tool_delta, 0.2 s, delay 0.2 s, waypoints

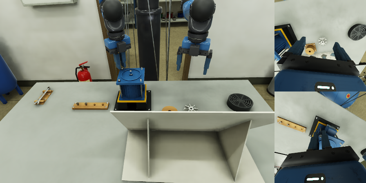R -95 353 631, 0 100 0, 86 0 51, 15. L 202 356 573, 0 100 0, 92 0 -38, 94. Camera 525, -4 63 78, 100 6 0

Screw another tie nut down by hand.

R500496500500500453500 L501500500500500500500
